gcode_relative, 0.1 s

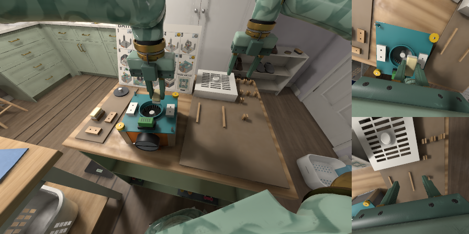R 508 -369 1033, 0 0 -100, -49 -87 0, 60. L 482 -51 1024, 0 1 -100, -37 -93 -1, 23. Base. Head -17 50. Camera 186 -23 1263, 61 -19 -77, -29 -96 0

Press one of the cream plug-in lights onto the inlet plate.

T2 G91 G1 X-4.5 Y-8.9 Z-5.0 A0.0 B0.1 C0.2 S0.0
